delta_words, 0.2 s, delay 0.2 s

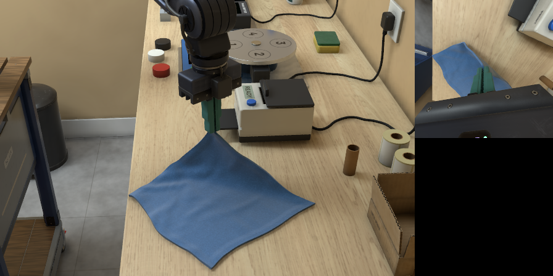R 5 553 869, 3 100 -2, 81 -1 59, 2. Camera 1574, 0 56 83, 100 1 0

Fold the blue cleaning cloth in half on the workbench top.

R right 88 down 25 away 29 tipnear 3 cw 3 tipright 6 open 1
